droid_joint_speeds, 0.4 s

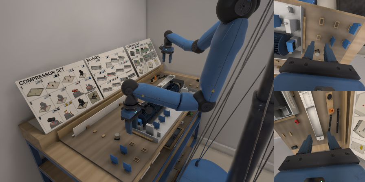R joints 24 38 65 0 -104 70, 603 -443 203, 0 0 -100, 100 -7 0, 51. L joints 29 1 106 0 -107 -30, 392 390 122, 0 -1 -100, 1 100 -1, 34. Torso joints 806. Base. Camera -1 909 666, 50 -73 -46, -83 -56 -2

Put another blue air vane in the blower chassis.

[0.00, 0.00, 0.00, 0.00, 0.00, 0.00, 0.46, 0.26, 0.21, -0.44, 0.00, 0.24, -0.26, 0.64, 0.000, 0.000, 0.000, 0.000]
